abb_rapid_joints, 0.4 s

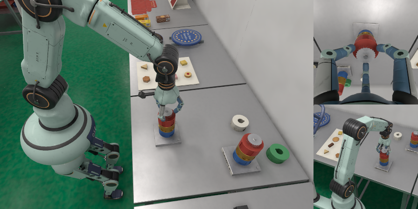R joints 13 15 105 3 53 -76, 438 -103 179, 0 1 -100, 49 87 1, 58, tips 0 -37 147, 32 19 147, -32 19 147. Torso joints 280. Base. Camera 365 -561 760, 5 65 -76, 99 -12 -4
MoveAbsJ [13.4,14.5,105.3,2.7,52.9,-75.8], vmax, fine, tool0;
g_MoveTo 58.2;
Set_thumb [0.0,-36.9,146.6];
Set_index [32.3,19.1,146.9];
Set_middle [-31.8,18.7,146.6];
Set_torso [280.0];
Set_base [0.0,0.0,0.0];

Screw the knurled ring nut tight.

MoveAbsJ [13.4,14.4,105.4,2.5,52.6,-115.3], vmax, fine, tool0;
g_MoveTo 34.8;
Set_thumb [0.0,-28.7,146.4];
Set_index [24.9,14.3,146.7];
Set_middle [-25.6,15.1,146.5];
Set_base [-0.2,-0.1,0.0];
